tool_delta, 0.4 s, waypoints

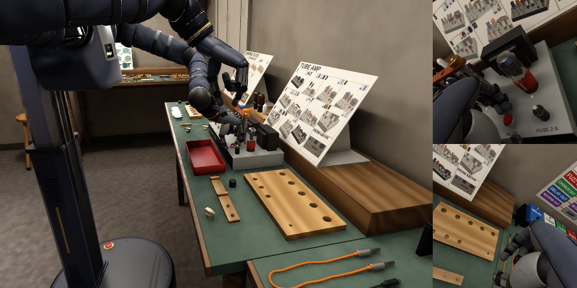R 25 139 586, 0 100 0, 100 0 6, 6, tips 15 32 124, 15 62 125, 6 43 74, -10 40 66, -21 39 60. L 58 381 920, 9 99 6, -83 10 -55, 38, tips 18 -18 123, 24 -70 125, 6 -71 125, -10 -40 64, -22 -40 58. Base. Camera 450, 0 38 92, 100 0 0

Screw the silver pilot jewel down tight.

R500500500500500500501t500500500i500500500m500500500r500500500l500500500 L500499500500494439482t497494501i500501500m500502500r500500501l500500501 B500500500
